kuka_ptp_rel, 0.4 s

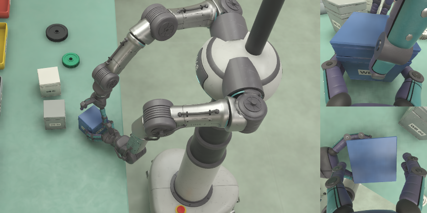R joints 109 -19 20 61 -15 -34 83, 427 28 75, 20 17 -97, 65 -76 0, 82, tips 0 -47 96, 8 46 97, -8 46 97. L joints 92 0 5 85 -50 63 92, 421 40 32, 63 -71 -31, -75 -66 0, 60, tips 0 36 96, 8 -36 97, -8 -36 97. Torso joints 355. Camera 460 884 1415, -15 -55 -82, -99 10 12

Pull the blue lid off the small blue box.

R: PTP_REL {A1 -0.52, A2 -0.19, A3 -0.21, A4 -0.49, A5 0.07, A6 0.04, A7 -0.05}
R: GRIP(70.2)
R: SET_thumb({thumb_x 0.0, thumb_y 6.2, thumb_z -0.2})
R: SET_index({index_x 0.0, index_y -7.3, index_z -0.6})
R: SET_middle({middle_x 0.0, middle_y -7.3, middle_z -0.6})
L: GRIP(45.2)
